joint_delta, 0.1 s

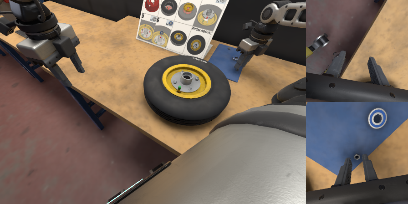R joints 40 97 -59 77 100 -74 -10, 298 -635 35, 0 0 -100, -18 -98 0, 24. L joints 102 13 -95 81 -78 90 -72, 466 10 152, 0 0 -100, 65 -76 0, 50. Torso joints 345. Base. Head -32 54. Camera 102 -39 408, 50 -31 -81, -53 -85 0

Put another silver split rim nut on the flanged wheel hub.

R491490487493502522492500 L500500500500500500500500 B500500500
